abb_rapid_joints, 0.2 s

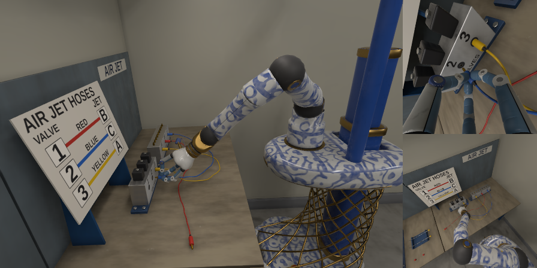R joints -58 56 -49 114 -24 -24 -114, 645 141 71, 76 1 -65, -65 -1 -76, 8, tips 0 -10 143, 12 3 145, -13 4 145. Torso joints 507. Base. Camera 448 884 572, 5 -91 -41, -100 -3 -6
MoveAbsJ [-58.5,55.9,-49.5,113.8,-23.7,-24.0,-114.2], vmax, fine, tool0;
g_MoveTo 7.7;
Set_thumb [0.0,-9.8,143.1];
Set_index [11.8,3.5,144.7];
Set_middle [-12.9,4.0,144.7];
Set_torso [507.0];
Set_base [0.0,0.0,0.0];

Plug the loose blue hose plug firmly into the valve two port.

MoveAbsJ [-57.1,55.5,-48.3,112.4,-25.3,-22.5,-113.8], vmax, fine, tool0;
g_MoveTo 0.0;
Set_thumb [0.0,-7.1,141.3];
Set_index [-1.2,0.5,138.7];
Set_middle [0.0,1.0,138.7];
Set_base [0.1,0.0,0.0];
